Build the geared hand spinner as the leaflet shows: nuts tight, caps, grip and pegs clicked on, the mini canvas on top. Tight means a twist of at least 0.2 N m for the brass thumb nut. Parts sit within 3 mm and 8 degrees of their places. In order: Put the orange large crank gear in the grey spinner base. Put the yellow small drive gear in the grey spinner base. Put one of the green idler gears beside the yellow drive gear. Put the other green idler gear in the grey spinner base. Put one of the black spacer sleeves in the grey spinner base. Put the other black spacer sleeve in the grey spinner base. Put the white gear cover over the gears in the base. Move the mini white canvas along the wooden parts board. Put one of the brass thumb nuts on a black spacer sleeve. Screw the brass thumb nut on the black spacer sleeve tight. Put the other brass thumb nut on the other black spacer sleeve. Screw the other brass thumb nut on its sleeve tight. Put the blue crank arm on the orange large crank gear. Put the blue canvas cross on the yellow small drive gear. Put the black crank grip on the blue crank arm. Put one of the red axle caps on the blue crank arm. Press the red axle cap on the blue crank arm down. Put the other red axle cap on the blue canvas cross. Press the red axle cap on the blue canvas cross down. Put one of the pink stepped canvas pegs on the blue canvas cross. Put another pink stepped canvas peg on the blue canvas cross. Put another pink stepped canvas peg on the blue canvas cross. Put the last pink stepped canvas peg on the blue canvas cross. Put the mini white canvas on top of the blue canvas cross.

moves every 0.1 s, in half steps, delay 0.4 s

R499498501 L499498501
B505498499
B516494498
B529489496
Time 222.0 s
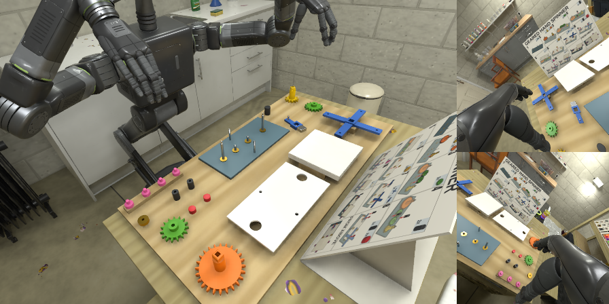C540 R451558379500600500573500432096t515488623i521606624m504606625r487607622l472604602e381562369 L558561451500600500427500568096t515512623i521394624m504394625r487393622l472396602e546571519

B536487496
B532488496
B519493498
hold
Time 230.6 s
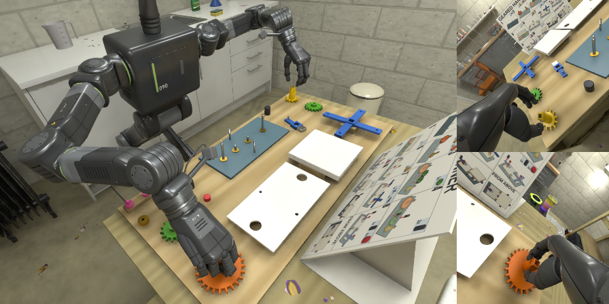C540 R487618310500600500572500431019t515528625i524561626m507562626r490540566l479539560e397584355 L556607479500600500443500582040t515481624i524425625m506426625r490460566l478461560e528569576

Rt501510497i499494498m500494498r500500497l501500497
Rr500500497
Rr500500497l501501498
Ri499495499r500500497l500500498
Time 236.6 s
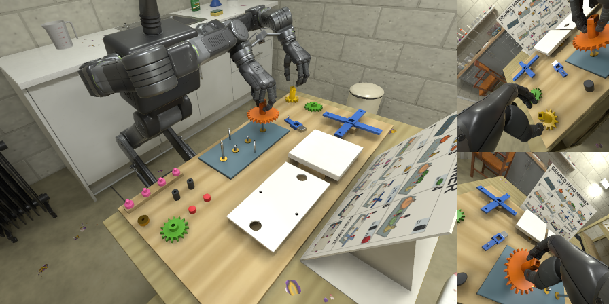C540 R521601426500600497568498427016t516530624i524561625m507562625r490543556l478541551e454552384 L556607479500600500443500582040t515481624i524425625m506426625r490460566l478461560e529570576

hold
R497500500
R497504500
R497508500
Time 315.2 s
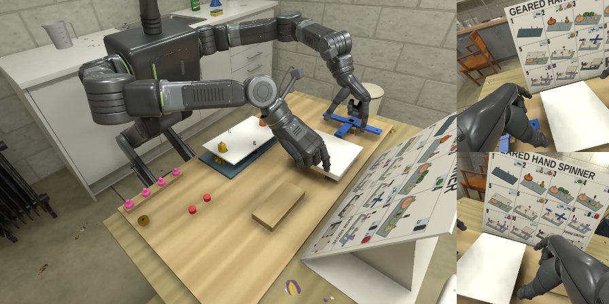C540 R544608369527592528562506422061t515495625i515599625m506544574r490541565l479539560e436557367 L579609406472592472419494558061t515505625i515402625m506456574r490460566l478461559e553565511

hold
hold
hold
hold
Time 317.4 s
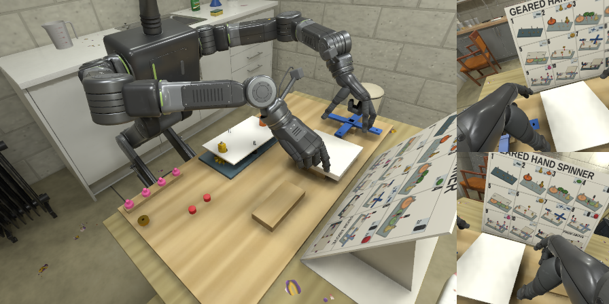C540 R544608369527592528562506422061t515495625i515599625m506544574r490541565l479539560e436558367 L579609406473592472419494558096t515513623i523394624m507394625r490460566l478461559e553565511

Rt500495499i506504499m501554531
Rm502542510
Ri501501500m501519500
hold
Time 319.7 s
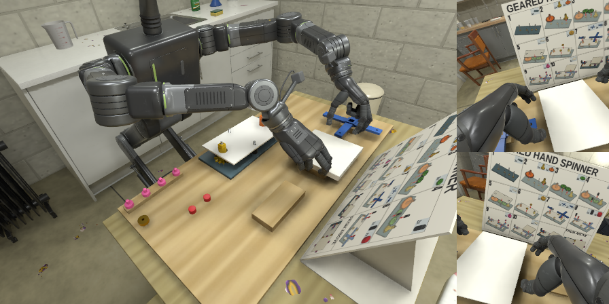C540 R545611370527592528562506422054t515515624i524584625m506584625r490541565l479539560e437559367 L578611405473592472419494558056t515488625i524419626m506416626r490460566l478461559e553567510

R497520500t501504500i500497500m500497500l500501499 L499518501t500492499i500505499m500505499r500500498l501500499
R500514503t500501500i500499500m500499500l500501500 L496514499t500499500i500501500m500501500r500500501l501500501
R501510504t500504500i500498500m500498500 L493510496i500499500r500500501
R506504508t499500500i500501500m500501500l500500501 L489504492l500500501
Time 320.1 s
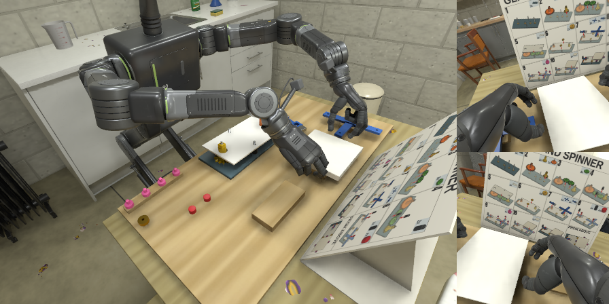C540 R545617369527592528562506422043t515518624i524575625m506575625r490541565l479539560e437562367 L578617405472592472419494558043t515483625i524425626m506425625r490460566l478461559e554568510

R507500510t500499500 L487500490i500499500m500499500
R506498511t500499500 L487496490
R503498508 L490496493
R500498506501500499500
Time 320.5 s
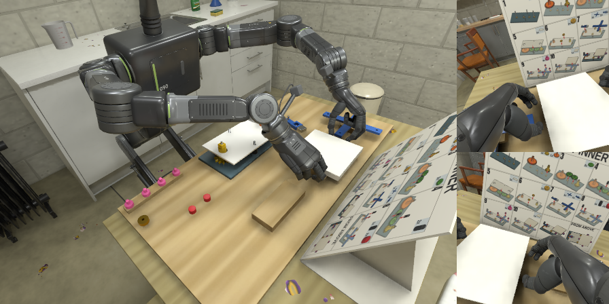C540 R545620370527592528562506422039t515520624i524573625m506573625r490541566l479540559e438563367 L578620404473592472419494558038t515480625i524427625m506426625r490460566l479461560e554569510

Rt501500500
hold
R500498506t502500500i501500500 Li501499501
hold
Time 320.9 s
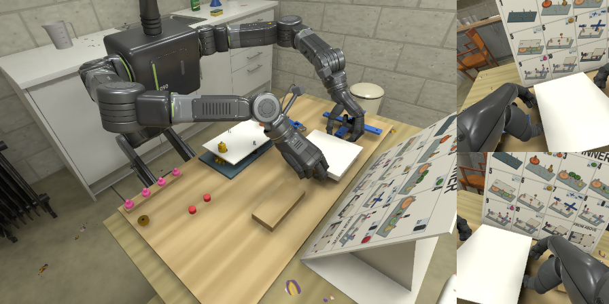C540 R546620371527592528562506421040t514519624i523574625m506575625r490541566l479539560e439563368 L577620403473592472419494558040t514480625i523426625m506426625r490460566l479461560e553569509

hold
R500482506i502500500 L493482496
R497468503t503500500 L491468494t502501500
R486454492i502500501 L480454483499502499500i501499500
R470456476 L462456468
R449460452e450480476 L439460442e491478446
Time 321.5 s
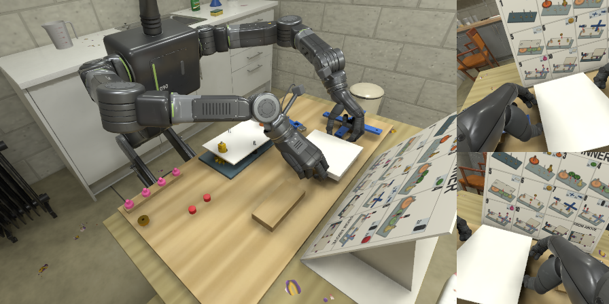C540 R546619371527592528561506421041t514519624i523574625m506575625r490541566l479539560e439563368 L577620403473592472419494558040t514480624i523426626m506426625r490460566l479461560e553569509

R432470433t502499501i501499500 L423470424t502501500e485476429
R420476421 L410476412e480478418
R416482420 L409480410t503501500i502500500e475484414
R416482420 L409482410e470486408
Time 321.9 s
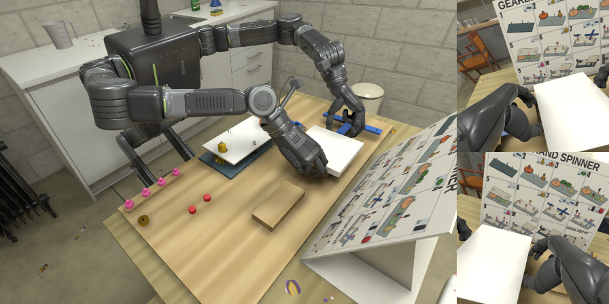C540 R542612366527592528561506421040t515520624i524575626m506575625r490541566l479539560e434560366 L572612398474592472419494558040t514480624i523426626m506426625r490460566l479461560e553566505

R417482421i501500499 L409482410
R419484420 L409484410t503501500
R420490424 L410490414i501500499
R430512434500500500500t502500500i500499500 L420514424499502501500
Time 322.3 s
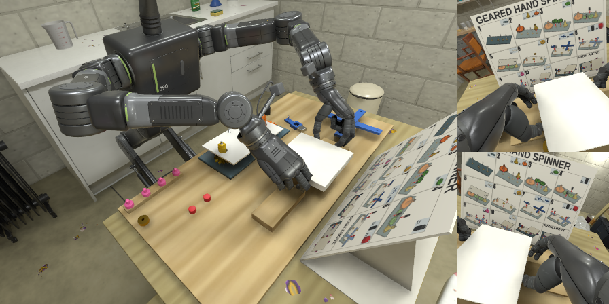C540 R527609350527592528561506421040t515519625i524574626m506575625r490541566l479539560e418559359 L557609382473592472419494558040t515481624i524426626m506426625r490460566l479461560e549562490

R446534449t502500499 L436534440e461516434
R469546472 L459546462i501500500
R487542490 L479542482t502500500i500499500
R499524504 L490526496t501495500i500501501m500503500r500500499l500500499
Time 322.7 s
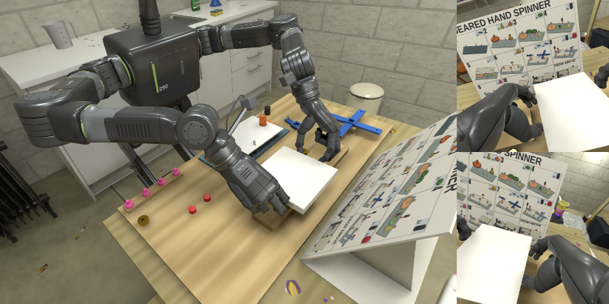C540 R511608335527592528561506421041t515519625i524574625m506575625r490541566l479539560e405561356 L542608367474592472419494558040t515481624i524426625m506426625r490460566l479461560e541562475

R501508507 Lt501490499i499503500m500505499r500500497l500500497
R501498507 Lt502489499i500505500m500505499l501500497
Lt501494499m500502499r500500497
Rt503500501i501500501 Lt501501500i501503500m500499500r500500497l501499498
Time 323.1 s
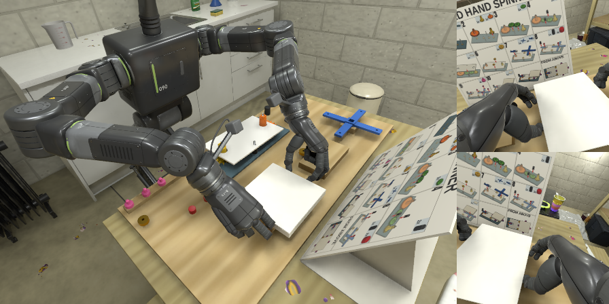C540 R507617330527592528561506421041t515519624i523574625m506575625r490541566l479539560e402565355 L537617362473592473419494558040t514480624i524425625m506426625r490460566l479461560e538565469

Lt500504501i501501500m500497501l500500498
Lt500505501i501500500r500499498l500500498
Lt500505501l500499499
Li501499500m500499500r500499500l500499500
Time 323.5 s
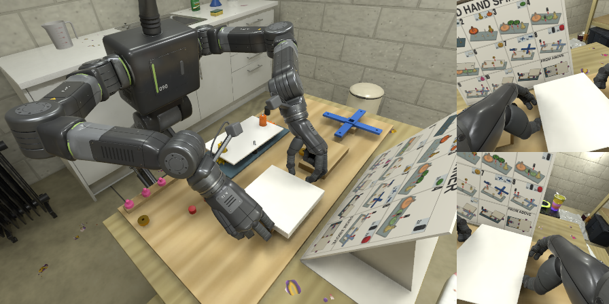C540 R507617330527592528561506421040t515519624i523573625m506575625r490541566l479539560e401565355 L537617362473592472419494558027t515472623i523428625m506430624r490460562l479461556e538565469

R504496507i501501500 Lt500504500m500499500r500500502l500500502
R506496506501498501500 L497498500500502503500m500499500
R507496507503498503500i502502499 L497498500501502504500m500499500r500500502l500501502
R507496507504500504500 L499500499503502506500r500500502
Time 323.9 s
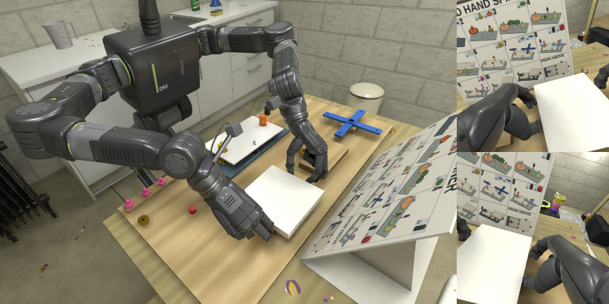C540 R507617330527592528561506421040t515519625i524573626m506575625r490541566l479539560e401565355 L537617362473592472419494558034t514476624i523427625m506428625r490459560l479460555e538565469

R506496508503500503500t503500500 L497500500501500504500l500500501
R504498507 L496500499
R504500507 L494502500i501500500l501500501
R504504507i500501501 L494504500
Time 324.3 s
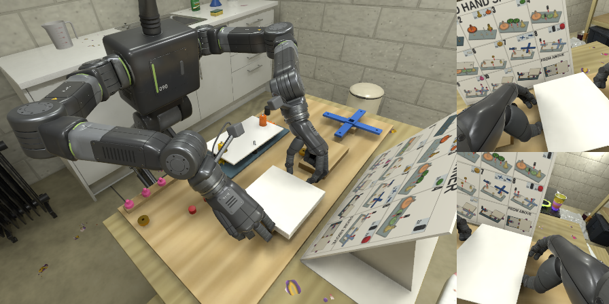C540 R507617330525592529561508421040t515519625i524574625m506575625r490541566l479539560e403565355 L538617362472592474419492558037t514479624i523426625m507427625r490459563l478461557e538566469

R504506507t502499500 L494506500
R504506507 L494506500
R504504507t502498500 L494504500r500501501
Lt501501501
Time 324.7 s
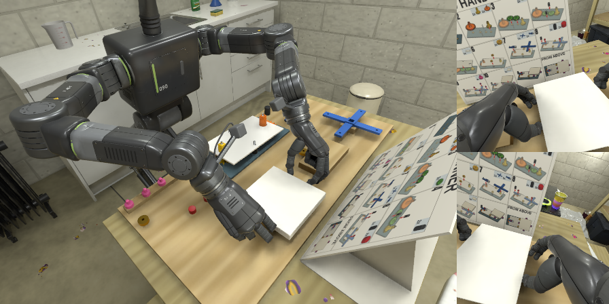C540 R507618330524592529561509421040t515520625i524575625m506575625r490541566l479539560e404566355 L538618362471592474419491558037t514478624i523426625m507426625r490459564l479461558e538566469

hold
hold
hold
R500496506t502495500i501503500m500502500 L499498504
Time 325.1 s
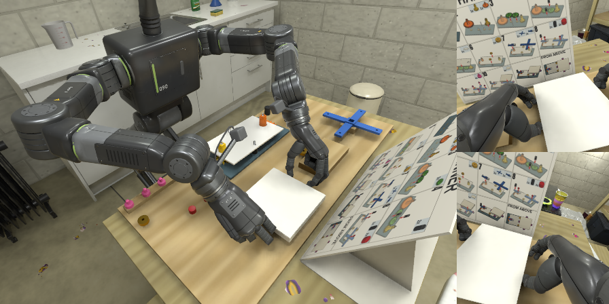C540 R507619330524592529561509421040t515520624i524574626m506575625r490541566l479539560e404566355 L538620362471592474419491558038t514479624i523425625m507426625r491460565l479461558e538567469

R496496501t502493500i500505500m500504500 L501498507t502502500i501500500m500499500l500500501
R493494499t502493500i500506500 L506496511t501504500i501498500m500497500
R490490493i500503500 L510490513t501505500i500497500m500496500r500500501l500500501
R489476492t499500500i500500499 L511476514
R489460492t498502500i500498500 L510460513
R491452494 L506454511
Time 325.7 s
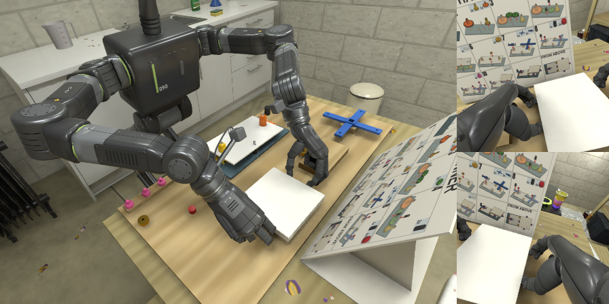C540 R507619330525592530561509421050t517514624i524579626m506578625r490541566l479539560e403566355 L538620362471592474419491558040t515480624i524425625m507425625r491460565l479461559e539567469

R494458497t499502500 L504458510e500478506
R497474500 L503474506
hold
R500496503 L500496503
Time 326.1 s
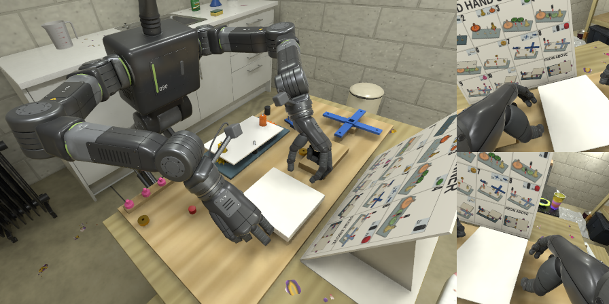C540 R505614328525592530561509421050t515514624i524578625m506579625r490541566l479539560e401565355 L540614364471592474419491558046t515484624i523423625m507422625r491460566l479461559e540565472

L500496503
hold
hold
hold
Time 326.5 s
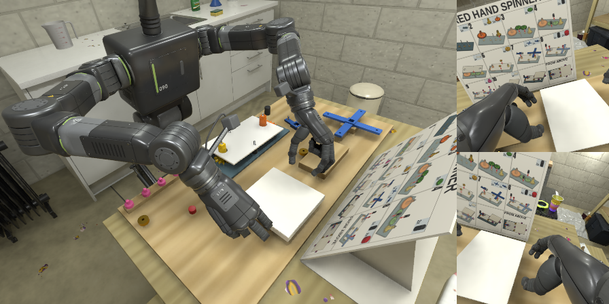C540 R505611327525592530561509421048t515515624i524578626m506579625r490541566l479539560e401564355 L540611365470592474419491558046t515484624i523423625m507422625r491460566l479461559e540563472

R501496504 L501498504
L503498506
hold
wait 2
R475498509497498503500t500503500i500498500m500497500e480492500 L503498520499526493500
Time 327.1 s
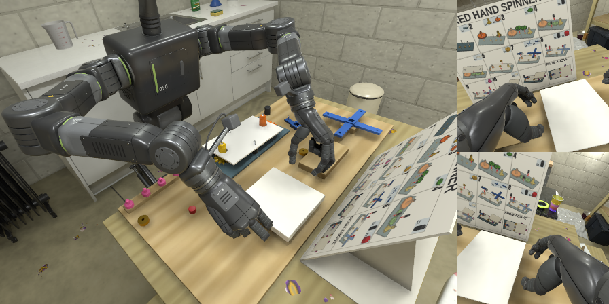C540 R505611328525592530561509421048t515515624i524578626m506579625r490541566l479539560e402563355 L540611365471592474419491558046t515484624i523423625m507422625r491460566l479461559e540563472

R446496515494498503500t500504500m500498500l500500499e450488499 L509498537496552487500
R412494520490496507500t500502500 L513498549496572482500
R396494526486494509500t500503500i500497500m500498500 L510496547496576482500
R384494526482490513500t500499500i500499500m500499500l501500500 L509496540496578482500
